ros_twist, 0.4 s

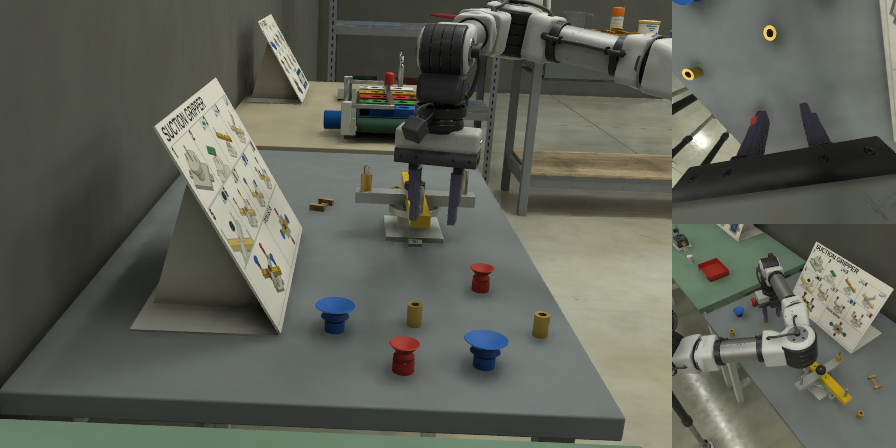R 597 242 127, 0 0 -100, 100 9 0, 42. Base. Camera 352 1271 452, 34 -89 -31, -93 -36 3

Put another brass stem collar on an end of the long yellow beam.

twist: {linear: {x: -0.025, y: 0.183, z: -0.063}, angular: {x: 0.00, y: 0.00, z: 0.00}}
gripper: {position: 0.042}
cmd_vel: {linear: {x: 0.000, y: 0.000}, angular: {z: 0.000}}
